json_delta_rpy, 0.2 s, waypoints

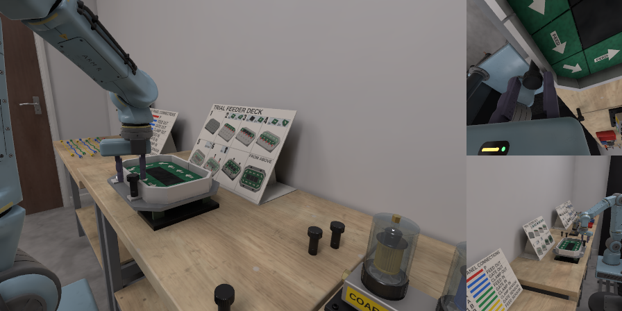R 318 180 118, -1 0 -100, 95 -33 -1, 37. Base. Camera 124 -380 315, 64 73 -26, 75 -66 2

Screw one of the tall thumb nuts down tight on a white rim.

{"arm": {"position": {"x": 1.1, "y": 5.3, "z": 0.0}, "rotation": {"roll": 0.5, "pitch": -0.1, "yaw": 19.3}}, "base": {"forward": 0.1, "left": -0.6, "turn_left": 0.0}}
